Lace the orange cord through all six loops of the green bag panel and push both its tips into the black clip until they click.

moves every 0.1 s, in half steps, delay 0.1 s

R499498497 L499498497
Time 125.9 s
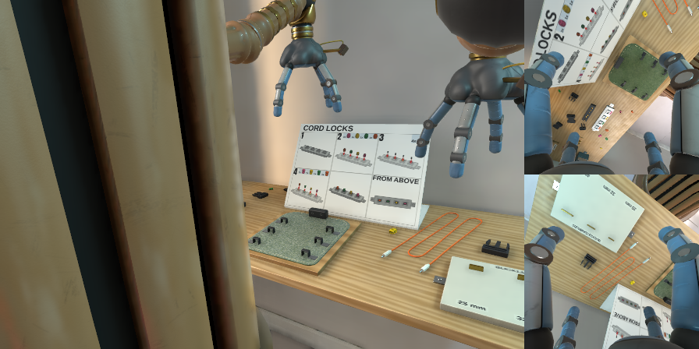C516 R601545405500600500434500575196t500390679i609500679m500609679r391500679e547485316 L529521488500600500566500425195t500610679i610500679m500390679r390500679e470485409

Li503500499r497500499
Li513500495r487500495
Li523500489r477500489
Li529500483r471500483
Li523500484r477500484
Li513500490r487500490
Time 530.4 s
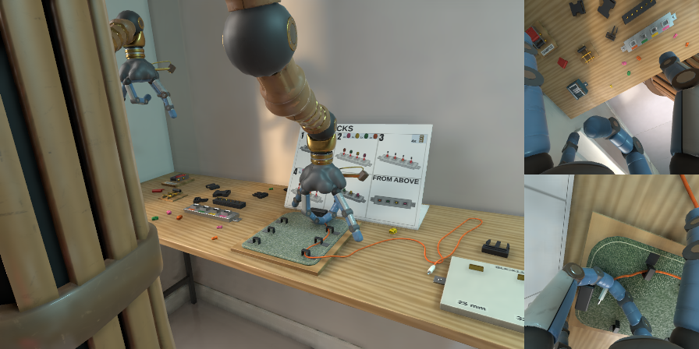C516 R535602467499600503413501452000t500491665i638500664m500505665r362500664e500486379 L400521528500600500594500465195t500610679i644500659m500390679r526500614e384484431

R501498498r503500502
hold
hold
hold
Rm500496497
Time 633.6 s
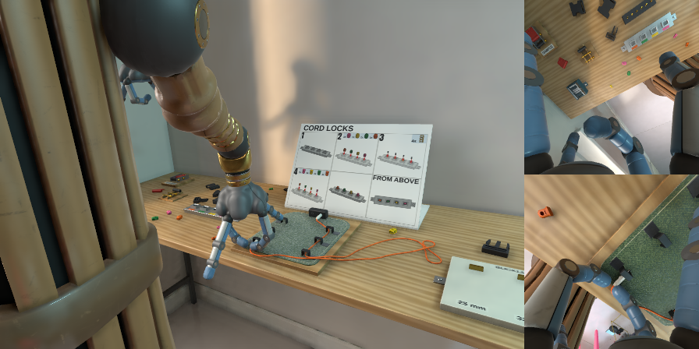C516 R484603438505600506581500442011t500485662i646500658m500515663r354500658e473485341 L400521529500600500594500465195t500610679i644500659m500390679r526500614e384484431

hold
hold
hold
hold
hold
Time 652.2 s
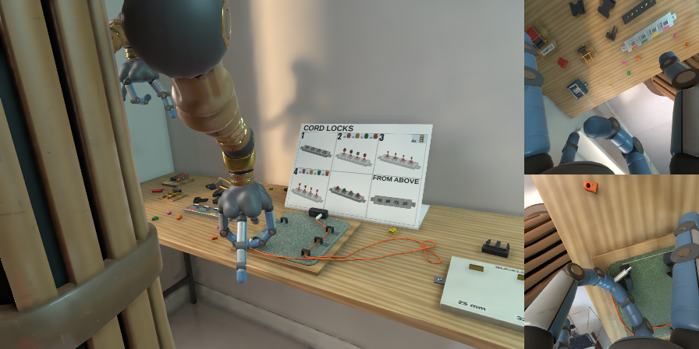C516 R484603438501600506600500490000t500493663i634500668m500508663r365500666e479486341 L400521529500600500594500465195t500610679i644500659m500390679r526500614e384484431

R499498491502500501500
R499498491
R499498491503502499500
R501498492
R499500491500502500500
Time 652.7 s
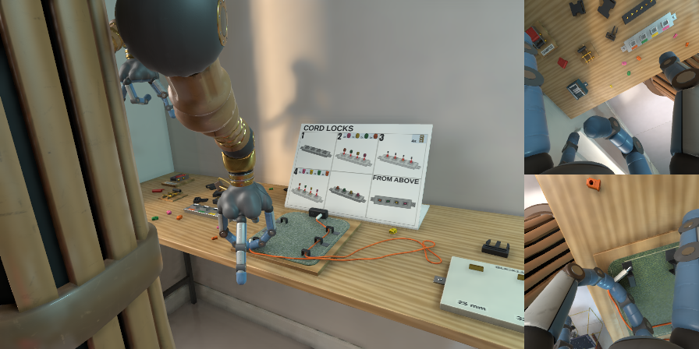C516 R484603437501600507599500490000t500493664i637500665m500508664r368500668e478485339 L400521529500600500594500465195t500610679i644500659m500390679r526500614e384484431

R499500491
R499500491500502500500
R499500491
R499500491502502501500
R500498494
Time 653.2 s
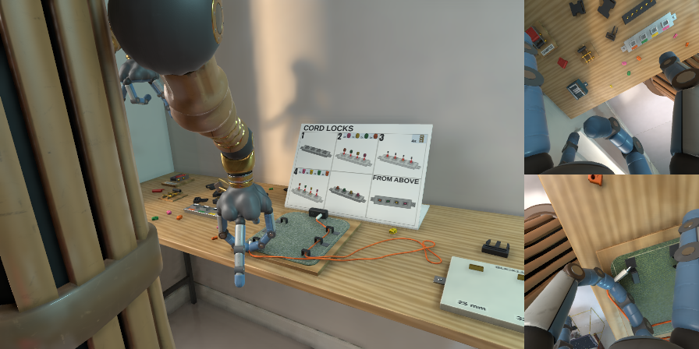C516 R483603435501600507599500488000t500493664i637500665m500508664r368500668e477485337 L400521529500600500594500465195t500610679i644500659m500390679r526500614e384484431

R502498494500502500500
hold
R499500497
hold
hold
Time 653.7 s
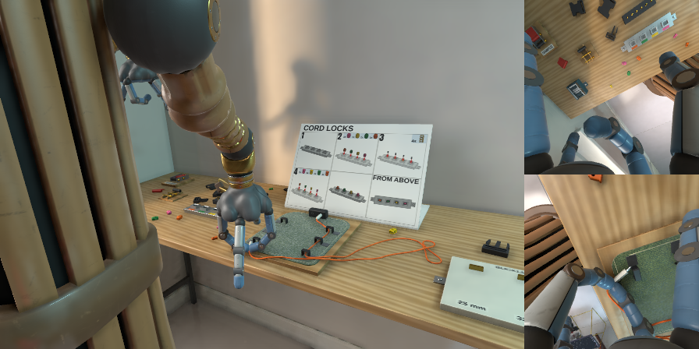C516 R484603434501600507599500487000t500493664i637500665m500508664r368500668e477484336 L400521529500600500594500465195t500610679i644500659m500390679r526500614e384484431

R499498497500502500500
R500498496500504500500
R500500494500506500500
R499500493502510501500
R498500495500514500500
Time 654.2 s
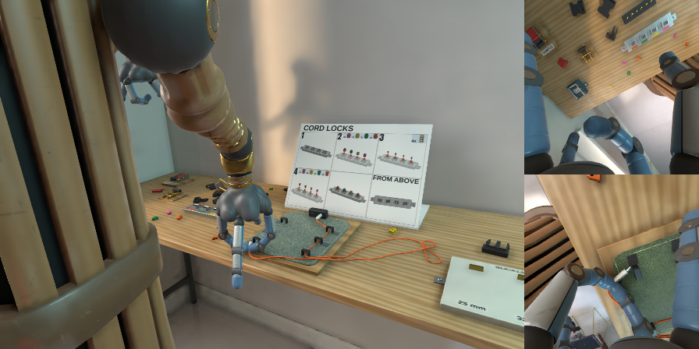C516 R483603433501600507599500484000t500493664i637500665m500508664r368500668e477484336 L400521529500600500594500465195t500610679i644500659m500390679r526500614e384484431

R497500497500516500500
R499500497500516500500
R499498497500516500500
R499498497500514500500
R499500497500510500500
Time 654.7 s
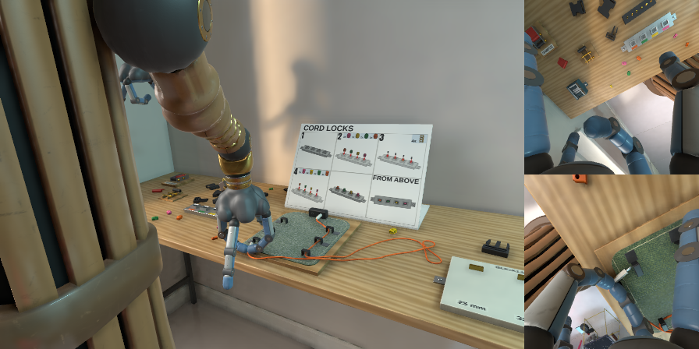C516 R483603433502600507595500469000t500493664i637500665m500508664r368500668e475484336 L400521529500600500594500465195t500610679i644500659m500390679r526500614e384484431

hold
R501498498
hold
hold
R501500498500502500500
hold
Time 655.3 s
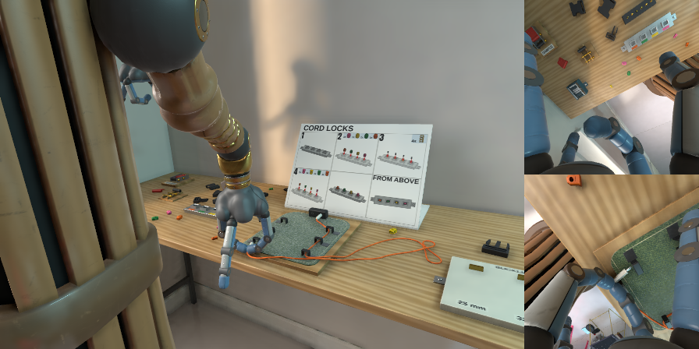C516 R483603433502600507594500465000t500493664i637500665m500508664r368500668e474484336 L400521529500600500594500465195t500610679i644500659m500390679r526500614e384484431

R502500501500504500500
R502500505500506500500
R502498505500508500500
R500498504500508500500
R501500507500508500500
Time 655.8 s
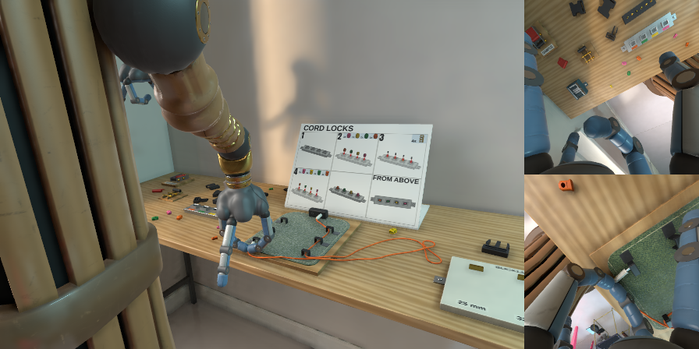C516 R483603434503600506592500460000t500493664i637500665m500508664r368500668e474484337 L400521529500600500594500465195t500610679i644500659m500390679r526500614e384484431

R501500507500508500500
R502498505500508500500
R504498506502508501500
R504500506502508501500
R505500509501508498500
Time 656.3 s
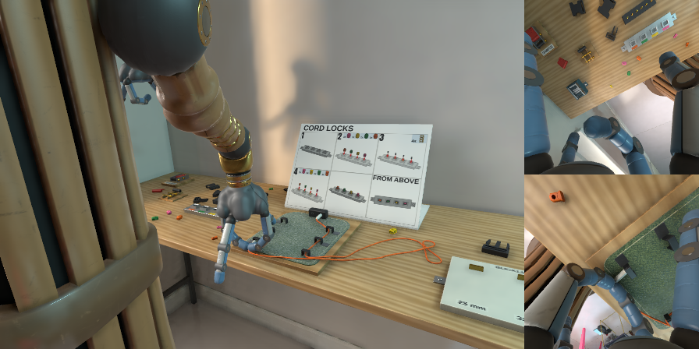C516 R483603436503600506588500453000t500493664i637500665m500508664r368500668e474485339 L400521529500600500594500465195t500610679i644500659m500390679r526500614e384484431

R501498496500498500500
R500498496
hold
hold
hold
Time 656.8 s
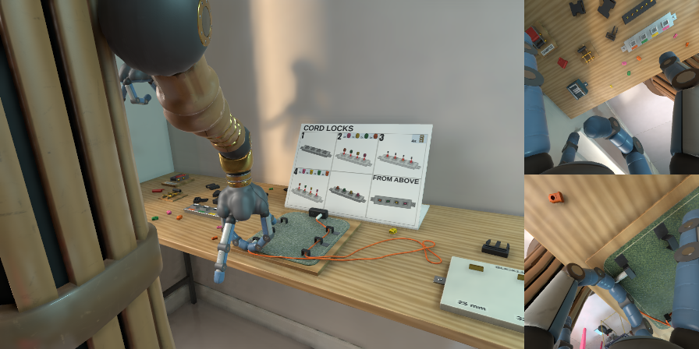C516 R483603436503600506588500453000t500493664i637500665m499508664r368500668e474485339 L400521529500600500594500465195t500610679i644500659m500390679r526500614e384484431

hold
R499498497501502498500
hold
R498500499501502498500
R495500502
R497498503500502500500
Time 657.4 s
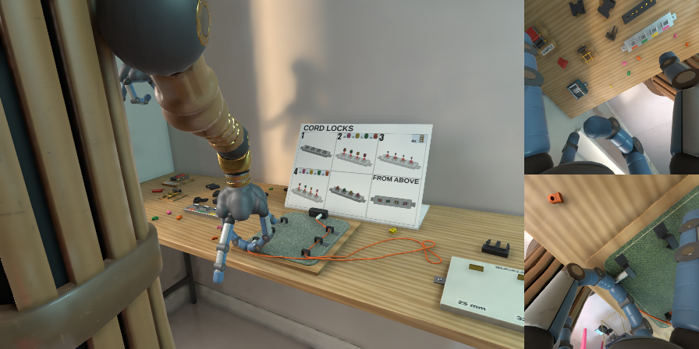C516 R483603436504600506587499452000t500493664i637500665m499508664r368500668e474485339 L400521529500600500594500465195t500610679i644500659m500390679r526500614e384484431

R501498503500504500500
R504498506
R505498509502502501500
R500498496
R500498494
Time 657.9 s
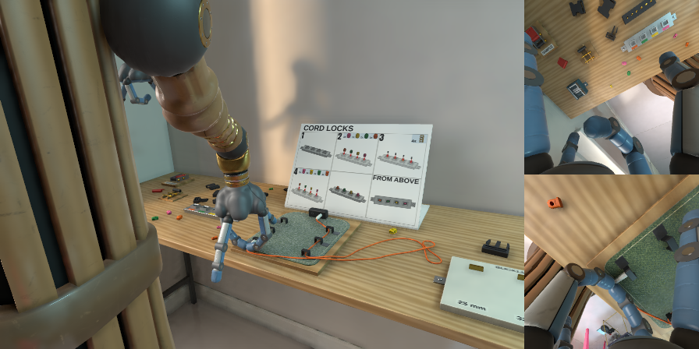C516 R483603437504600506586499450000t500493664i637500665m497509664r368500668e474485340 L400521528500600500594500465195t500610679i644500659m500390679r526500614e384484431

hold
hold
hold
hold
R499498497
R497498497
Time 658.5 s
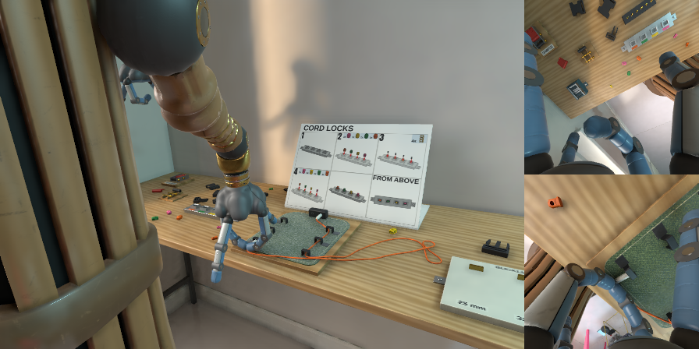C516 R483603436504600507586500449000t500493664i637500665m498509664r368500668e474485339 L400521529500600500594500465195t500610679i644500659m500390679r526500614e384484431

R498498495500498500500
R496500494500496500500
R496500494500492500500
R498500495500490500500
R499498497500490500500
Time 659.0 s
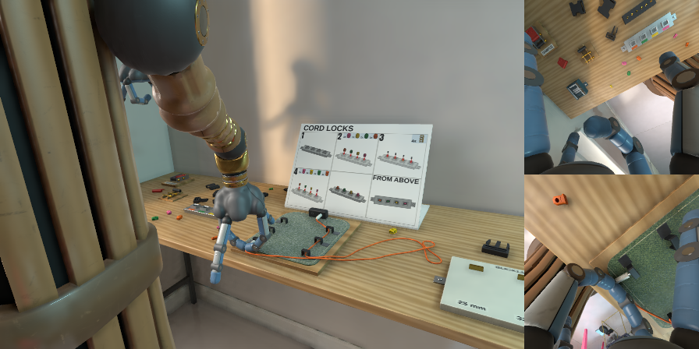C516 R482603436504600507588500452000t500493663i637500665m499509664r368500668e474484339 L400521529500600500594500465195t500610679i644500659m500390679r526500614e384484431

R499498497500492500500
hold
hold
R503500499500504500500
R503500499500506500500
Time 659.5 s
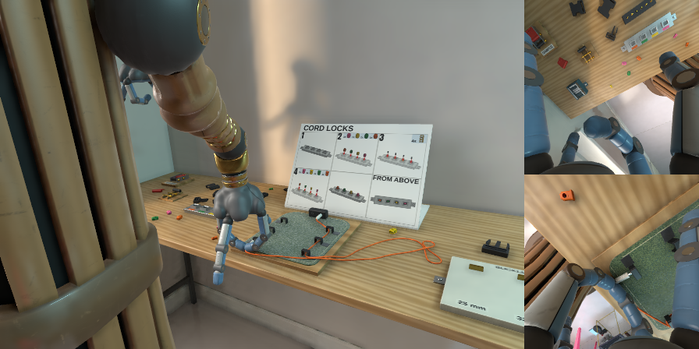C516 R481602435504600507590500457000t500493663i637500665m499509664r368500668e474484338 L400521529500600500594500465195t500610679i644500659m500390679r526500614e384484431

R502500501499508502500
R504498501499510502500
hold
R503496499500502500500
R501494498
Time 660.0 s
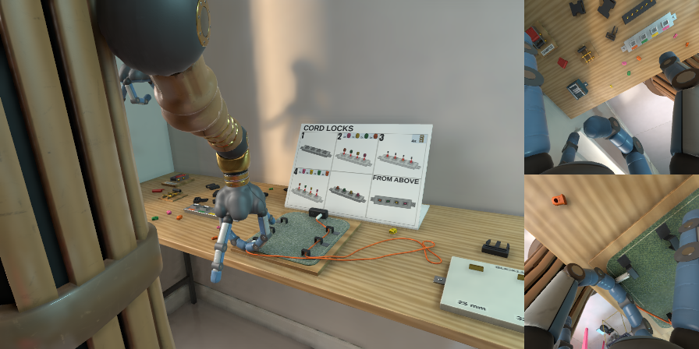C516 R482602436503600506587500451000t500493663i637500665m499509664r368500668e474485339 L400521529500600500594500465195t500610679i644500659m500390679r526500614e384484431

R501492498
R501494498
hold
R501498498
hold
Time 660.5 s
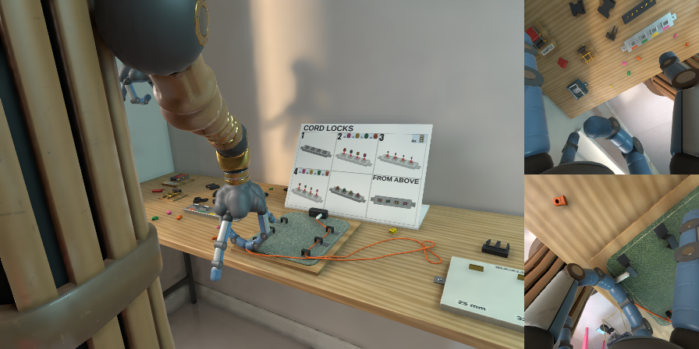C516 R482601436503600506587500451000t500493664i637500665m499509664r368500668e474484339 L400521529500600500594500465195t500610679i644500659m500390679r526500614e384484431

hold
hold
R501500498
R501502498
R501504498500502500500
hold
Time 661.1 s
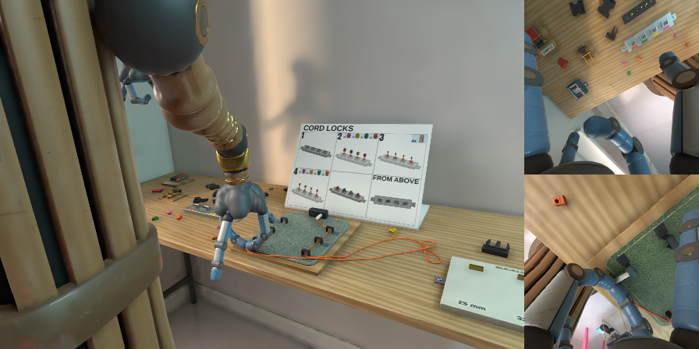C516 R482601436503600506587500451000t500493664i637500665m499509664r368500668e474484339 L400521529500600500594500465195t500610679i644500659m500390679r526500614e384484431

R501502498500502500500
R499504497
hold
hold
hold
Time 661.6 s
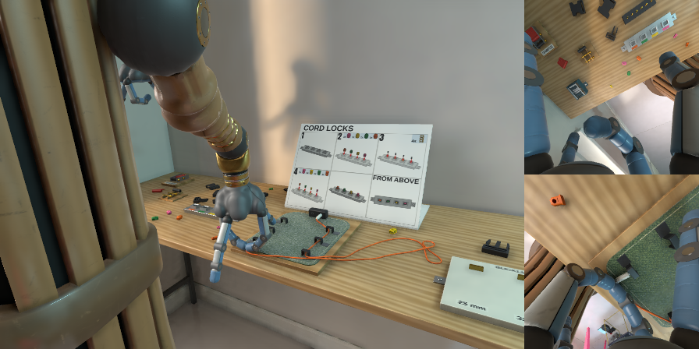C516 R482603436503600505586500450000t500493663i637500665m499509664r368500668e474485339 L400521529500600500594500465195t500610679i644500659m500390679r526500614e384484431

hold
R503502499499500502500
hold
R504502501497502501500
R504502501
R501500498500500500500
hold
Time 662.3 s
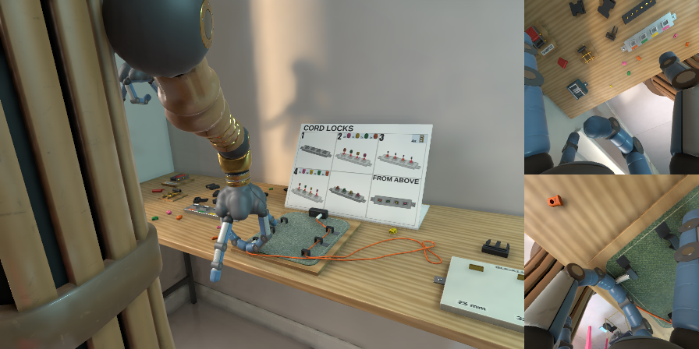C516 R482603436502600504586500449000t500493663i637500665m498508664r368500668e474485341 L400521528500600500594500465195t500610679i644500659m500390679r526500614e384484431

hold
hold
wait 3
R501498496500498500500
R501496496500496500500
R501496498502496501500
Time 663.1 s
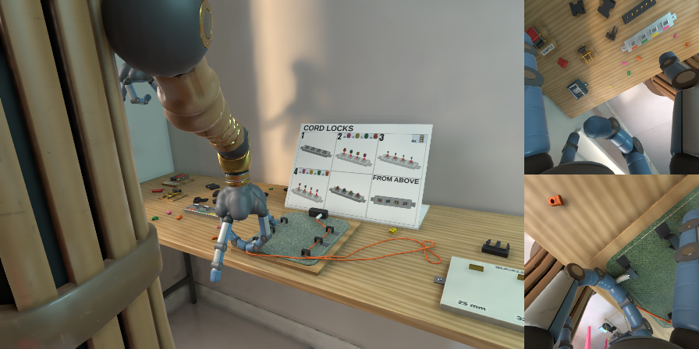C516 R482603436503600504586500449000t500493663i637500665m498509664r368500668e474485340 L400521529500600500594500465195t500610679i644500659m500390679r526500614e384484431

R499494497
R499494497
R501494498
R501494498
R501494498
